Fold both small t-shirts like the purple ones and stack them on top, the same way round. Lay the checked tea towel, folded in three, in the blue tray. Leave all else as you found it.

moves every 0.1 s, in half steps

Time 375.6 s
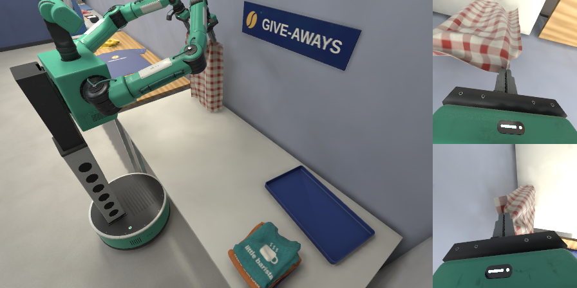C544 R495611580534590526429543444002e474594478 L456611629534590526439500579002e348588620

R458538469498500503500 L458540469
R455542466497500505500 L456544465498500503500e472516522
R453544463497500505500 L454544464495500504500e471514519
R452544460497500505500 L453542463495500504500
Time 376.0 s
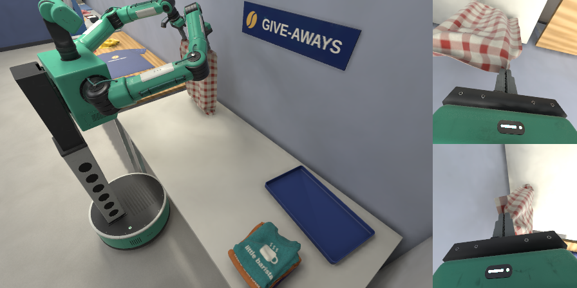C544 R486620573531592524428540444002e477599471 L447620622532592524439500579002e340591626

R450544459 L451544462497500505500
R450542459498500503500 L451544462
R450544459497500505500 L450548459498500503500
R451542462 L452546460497500505500
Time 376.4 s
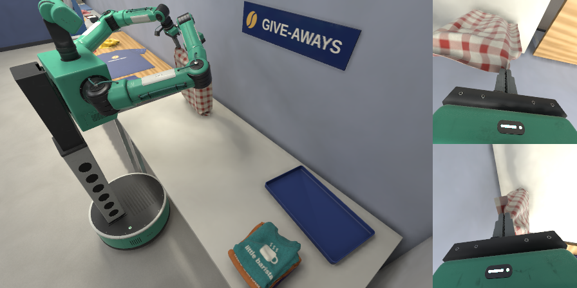C544 R476630564529593523427537443002e480604464 L437630614530593523439500579002e333595630

R452546464495500504500 L453544463497502505500
R453550465495500504500 L453544463495502504500e478518512
R453550465497500505500 L451544462495500504500e479514510
R453548463497500505500 L450544459497500505500e482518510
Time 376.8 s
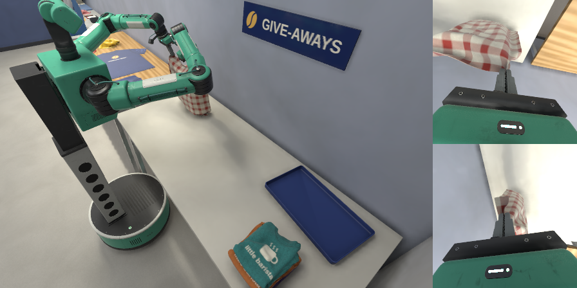C544 R466640557527594520426533442002e481609460 L427640606527594520439501579002e328599633

R452544460497500505500 L450546459497500505500e482522510
R452544460 L452546460497500505500e482522510
R453542463498502503500 L453544463497500505500e483516508
R452542464495500504500 L452546464497500505500
